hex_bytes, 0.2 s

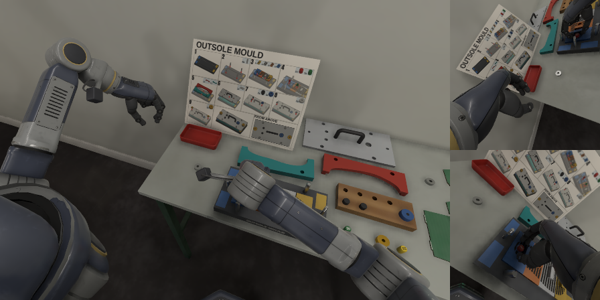R 58 559 324, 0 100 0, 22 0 98, 27, tips 15 26 125, 24 67 126, 6 69 125, -10 42 62, -21 39 56. L -221 444 485, 0 100 0, -91 0 -42, 24, tips 15 -27 125, 23 -66 125, 7 -66 125, -10 -40 66, -21 -39 59. Base. Camera 607, 0 77 64, 100 0 0

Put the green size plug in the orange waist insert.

800800800800800800BAF8008008008008008007F97F28018028048227FE7FD819800800800800800800C04800800800800800800800800800800800800800800800800800800
